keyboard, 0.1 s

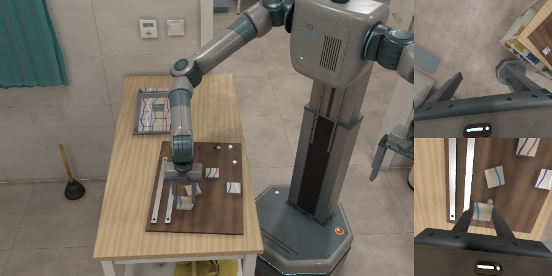R -87 1186 1043, -1 100 -1, 100 1 -5, 54. L 483 786 722, 0 100 0, -73 0 68, 128. Base. Camera 1262, 0 65 76, 100 0 0

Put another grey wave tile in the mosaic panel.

R> a8 r1 w30 q1 x8
